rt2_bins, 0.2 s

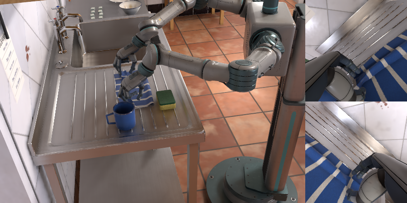R 668 125 927, 9 8 -99, 92 38 11, 34, tips 15 23 122, 24 72 123, 6 72 123, -8 31 77, -18 32 67. L 592 337 929, 0 0 -100, -95 -32 0, 35, tips 15 -23 122, 23 -72 123, 6 -72 123, -8 -31 78, -18 -32 68. Camera 295 1423 1720, 16 -79 -59, -99 -15 -5

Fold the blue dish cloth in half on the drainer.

0 128 128 128 128 128 128 160 128 128 128 128 128 128 128 128 128 128 128 128 128 128 130 128 128 128 128 128 128 160 128 128 128 128 128 128 128 128 128 128 128 128 128 128 129
